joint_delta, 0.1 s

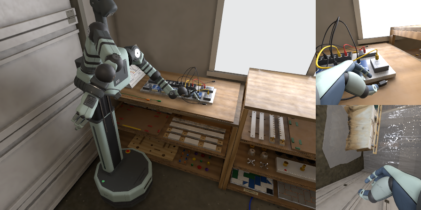R joints 158 -6 -35 99 41 -39 -17, 354 -530 527, -55 -32 -77, 51 -86 0, 11, tips 13 22 104, 13 56 105, 6 37 62, -8 34 55. L joints 14 39 140 85 -63 73 -83, 501 462 73, 66 20 -72, 29 -96 0, 12, tips 13 -22 104, 13 -57 105, 6 -37 62, -8 -34 55. Torso joints 839. Base. Camera 864 -879 996, -39 71 -58, 89 46 -3

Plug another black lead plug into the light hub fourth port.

R499500501501500501501499t500500500i500500500m500500500r500500500 L520500479481498515516499t500500500i500500500m500500500r500500500 T501 B500500500
